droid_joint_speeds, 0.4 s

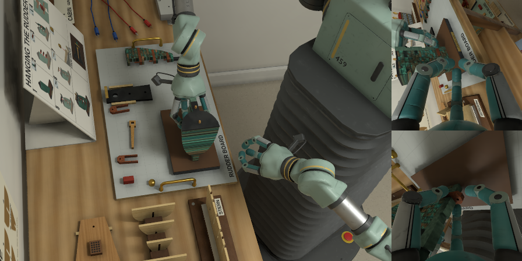R joints 78 67 -100 125 -122 62 36, 404 -240 73, 16 35 -92, -97 -9 -21, 34, tips 0 -25 146, 22 12 146, -22 13 146. L joints 39 34 -66 127 -136 59 -161, 346 -61 100, 6 -83 -55, -73 34 -60, 9, tips 0 12 146, 11 -6 147, -11 -6 147. Torso joints 367. Base. Camera 975 382 1215, -41 -42 -81, -80 60 9

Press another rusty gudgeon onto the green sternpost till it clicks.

[0.07, 0.23, -0.01, 0.07, 0.13, 0.05, -0.34, 0.76, 0.000, 0.000, 0.000, 0.000, 0.000, 0.000, 0.000, 0.000, 0.000, 0.00, 0.00, 0.00, 0.00, -0.01, 0.00, 0.00, 0.94, 0.000, 0.000, 0.000, 0.000, 0.000, 0.000, 0.000, 0.000, 0.000, 0.000, 0.000, 0.000, 0.000]
